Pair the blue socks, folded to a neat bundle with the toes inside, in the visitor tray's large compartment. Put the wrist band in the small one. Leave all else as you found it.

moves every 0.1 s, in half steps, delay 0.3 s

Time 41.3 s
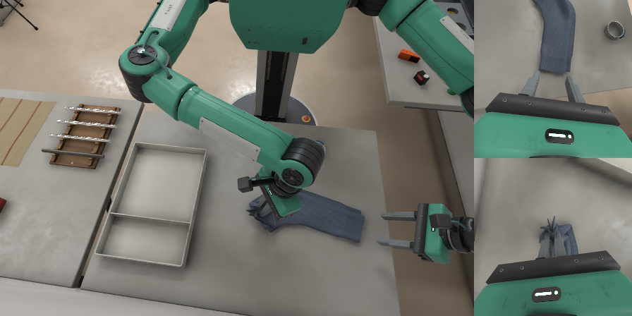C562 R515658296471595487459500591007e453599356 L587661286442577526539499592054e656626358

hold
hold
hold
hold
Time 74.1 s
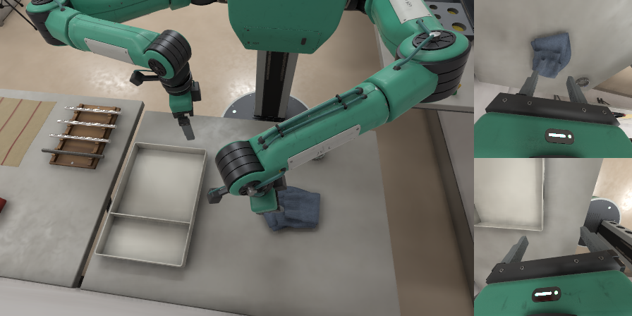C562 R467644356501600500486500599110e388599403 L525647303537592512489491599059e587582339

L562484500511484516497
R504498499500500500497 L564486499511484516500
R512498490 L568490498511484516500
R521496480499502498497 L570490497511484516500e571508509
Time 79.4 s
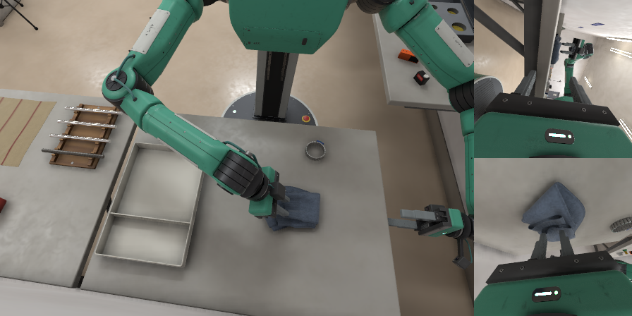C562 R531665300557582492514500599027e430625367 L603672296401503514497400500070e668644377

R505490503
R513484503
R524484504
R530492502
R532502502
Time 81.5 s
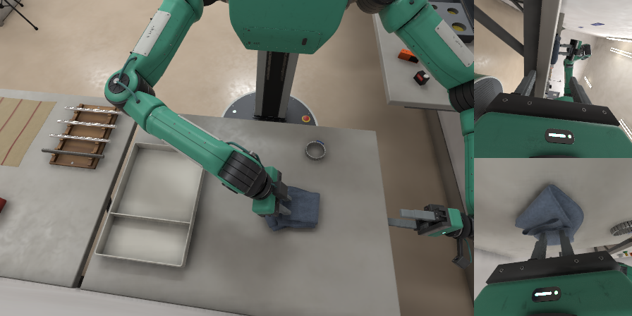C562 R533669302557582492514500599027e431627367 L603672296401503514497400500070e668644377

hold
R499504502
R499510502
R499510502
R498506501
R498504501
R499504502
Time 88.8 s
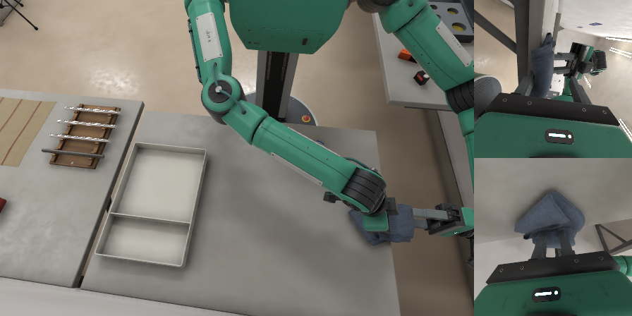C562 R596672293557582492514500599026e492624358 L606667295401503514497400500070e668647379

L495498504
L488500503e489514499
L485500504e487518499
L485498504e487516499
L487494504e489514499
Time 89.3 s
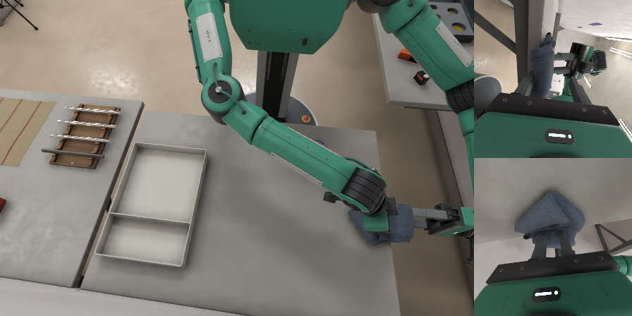C562 R596672293557582492514500599026e492624357 L606667295401503514497400500070e668647379

L487496506e489514499
L489496505e489514499
L492494502e489510497
Le491508496
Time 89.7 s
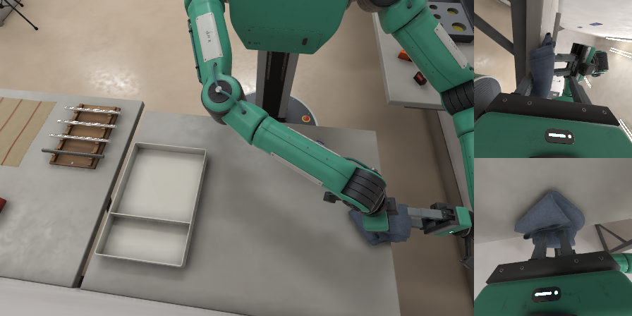C562 R596672293557582492514500599026e492624357 L603667295401503514497400500070e666650379

L499496502
hold
hold
hold
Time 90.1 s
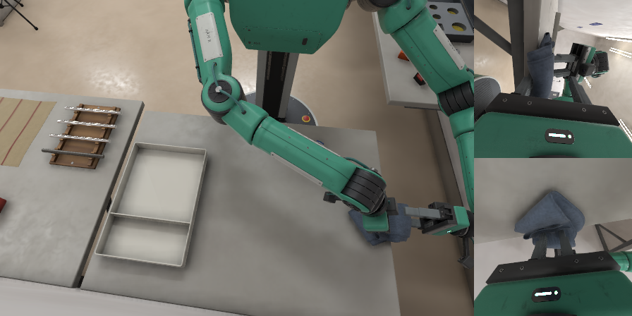C562 R596672293557582492514500599026e492624358 L602666295401503514497400500070e665652380

L499500502499500498491
L498506501499500496481
L498508501498500494500
L499508502498500492490
L501508502498500492500
L501510502498500492490
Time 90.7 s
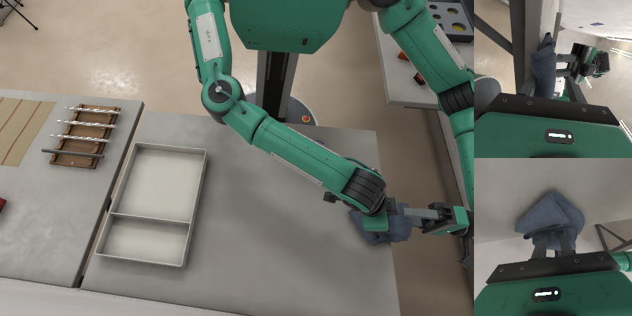C562 R596672293557582492514500599026e492624358 L602667295401505514495400500051e665652380

L501510502498500492500
L501508502498500492490
L501508502498500494500
L501508502501500496492
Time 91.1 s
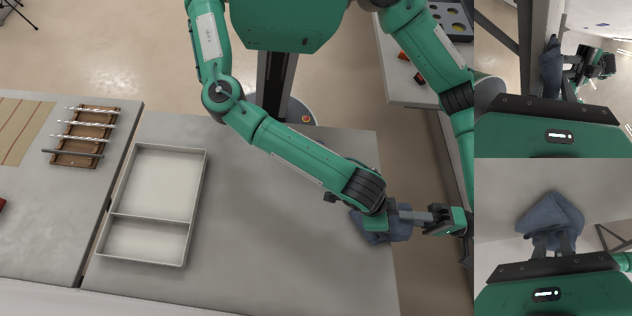C562 R596672293557582492514500599026e492624358 L602669295401510514490401502031e666652380

L501508502501500496500
L501506502498500494500
hold
hold
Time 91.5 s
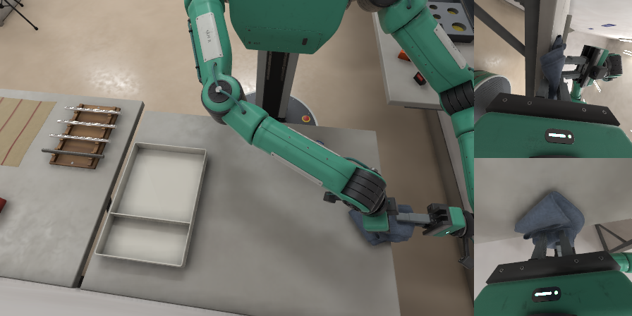C562 R596672293557582492514500599026e492624358 L603672295402514514486401502015e666651380

hold
L498498501500500500492
L498498501500500500492
L499498502500500500494
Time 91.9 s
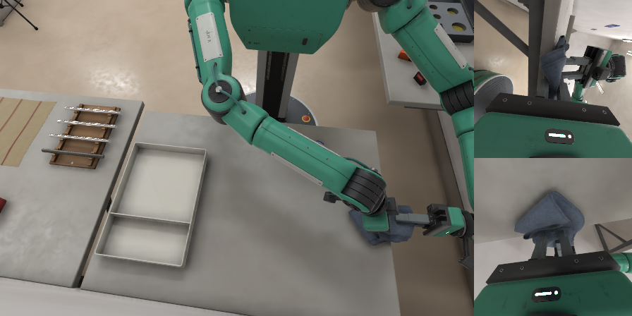C562 R596672293557582492514500599026e492624358 L603673295402517514483401503015e666651380

L499498502500500500494
L499498502500500500494
hold
hold
R497490503499498502503
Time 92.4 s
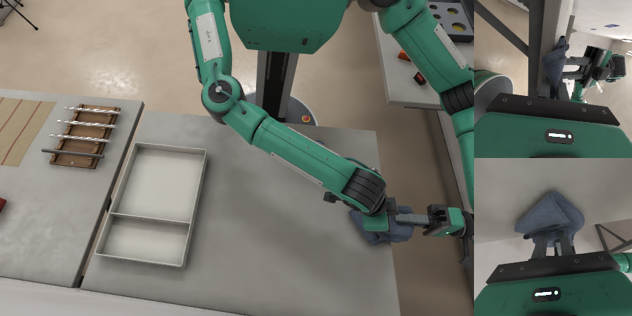C562 R596672293557582492514500599026e492624358 L603673295402516514484401503011e666651380

R493480506499494504507
R490474509498492507500
R485472514498490507504
R481468522498490509500
R478468527498490509504
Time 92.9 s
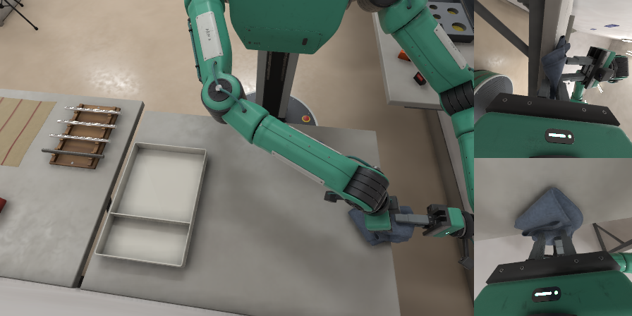C562 R595669293555583493511501599033e492623357 L603673295402516514484401502011e666651380

R475470536496488509500
R470472541497486511505
R467474546499486511500
R466476551499486511506
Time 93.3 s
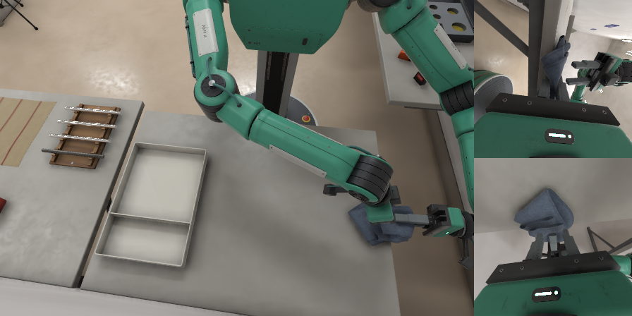C562 R592664297551586495505503600041e489619356 L603673295402516514484401503011e666651380

R463478556497484511500
R463480560497484513505
R459484563497484513500
R458486566497484513506
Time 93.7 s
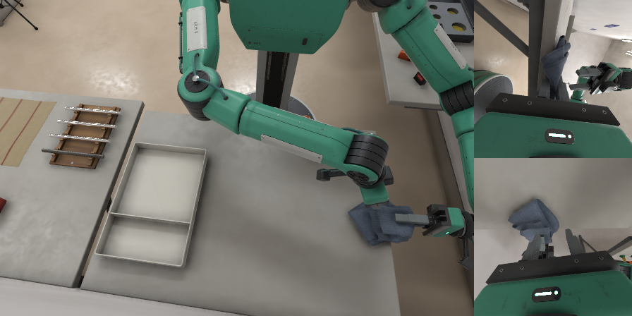C562 R585658307544590498493506600051e480614354 L603673295402516514484401502011e666651380

R458492566497484513500
R459496563499484513506
R461500563499484513500
R463504560497484513505
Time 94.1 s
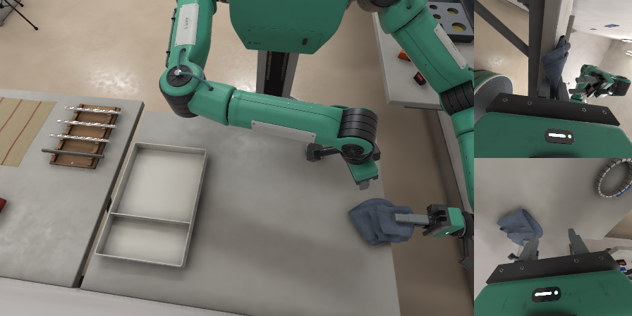C562 R577656320535594500481507598062e471610354 L603673295402516514484401502011e666651380

R463506556497484513500
R466508551497484513506
R470512543497484513500
R473514538497484513503
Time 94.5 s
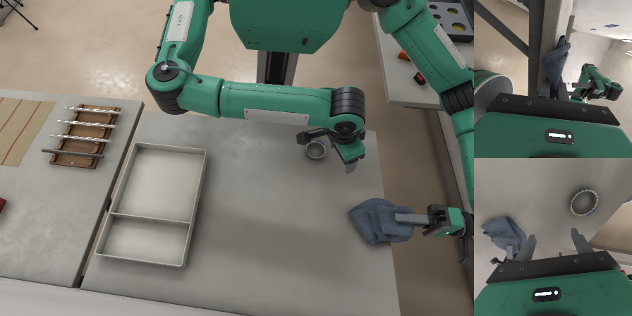C562 R569656333526596501470507595073e465608354 L603673295402516514484401503011e666651380

R479516535497484513500
R479518531499486513500
R484518525499486511500
R486518518497486511500
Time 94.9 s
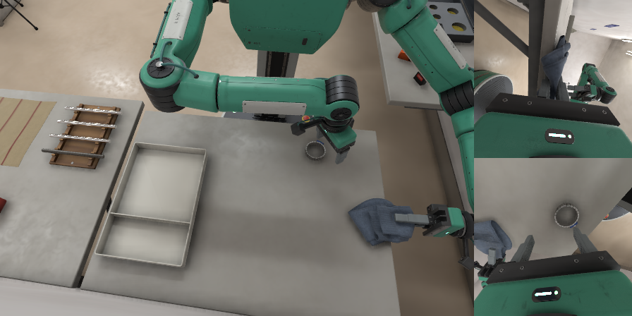C562 R563659341517599502458506591082e462606354 L603673295402516514484401503011e666651380

R490518515496488509500
R491516513498488509500
R492514508498490509500
R493514506498490509500
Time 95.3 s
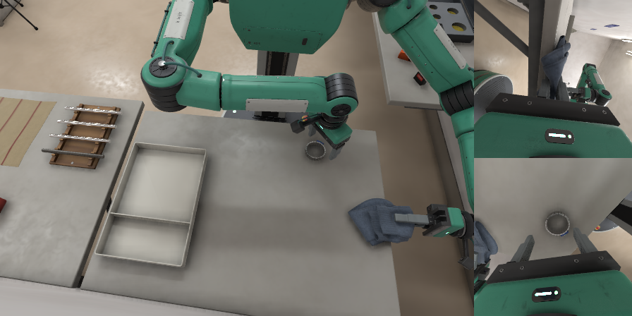C562 R560663345510600502450503587082e463605354 L603673295402516514484401503011e666651380

R495512505498492507500
R497512503497492505500
hold
hold
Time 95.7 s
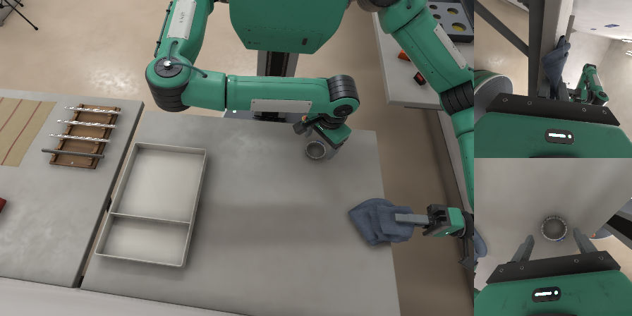C562 R559667347502600501442501582082e465605354 L603673295402516514484401503011e666651380

R499498502
hold
R499500502
R497506505501500502500
R498514507501500502503
R499520504
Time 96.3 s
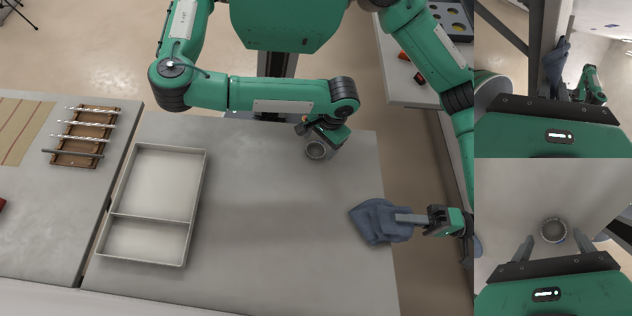C562 R559668347501600500440501580082e466605354 L603673295402516514484401503011e666651380

R499522502500500500496
R497520503
R497514503
R499508502
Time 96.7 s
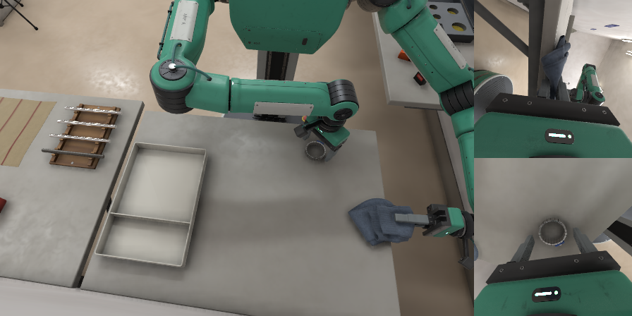C562 R559671348500600500440500580082e466607354 L603673295402516514484401503011e666651380

R499504502500500500496
hold
hold
R498498501500500500496
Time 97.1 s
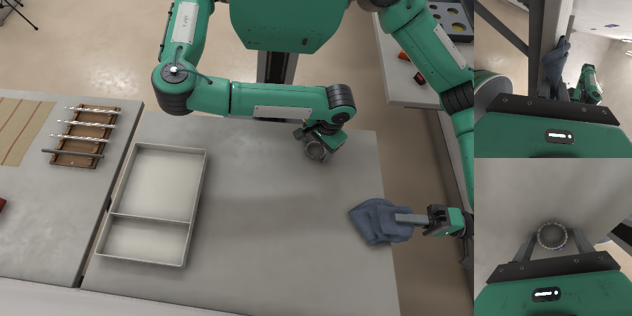C562 R559675348500600500440500580074e467609354 L603673295402516514484401503011e666651380

hold
R499498502500500500496
hold
R499498502499500498496
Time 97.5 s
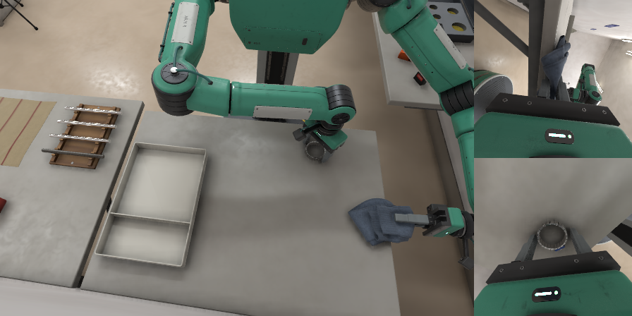C562 R559675348500600500440499580070e467609354 L603673295402516514484401503011e666651380

hold
R499498502500500500496
hold
R501498502500500500496
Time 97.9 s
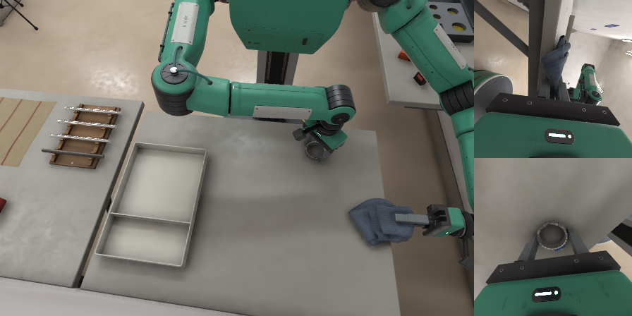C562 R559675348500600500440500580062e466609354 L603673295402516514484401503011e666651380

R498498501
R498498501500500500496
hold
hold
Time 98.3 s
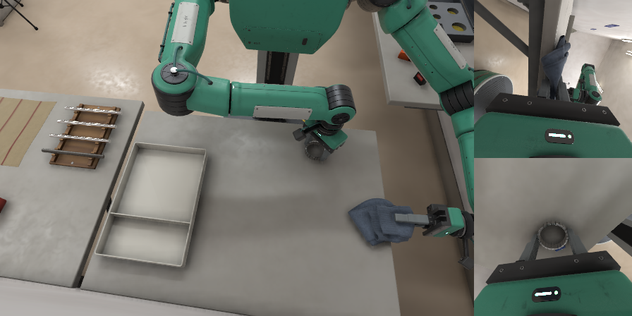C562 R559675348500600501440500580059e467609354 L603673295402516514484401503011e666651380

R499494502 L497484503498500494500
R499490502 L497470503499500488500
R497486503500498500500 L495458504498500484500
R495484504 L493456504498500484500
R495482504500498500500 L491454505498500484500
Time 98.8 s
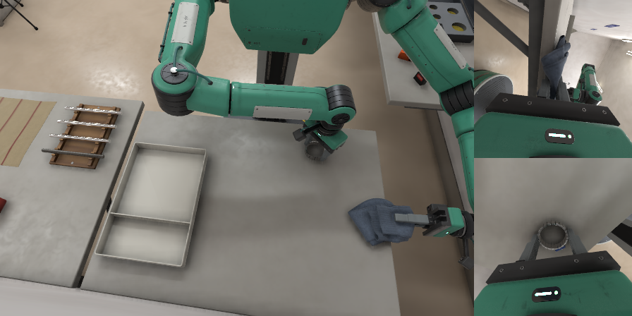C562 R559675348500600501440499580058e467609354 L603672295403517514483402503011e666650380

R492480502500496500500 L488452503498500484500e515466494
R490478503 L485450504497500482500
R487476504499496498500 L481450505497500480500
R483474505 L479450506497500480500
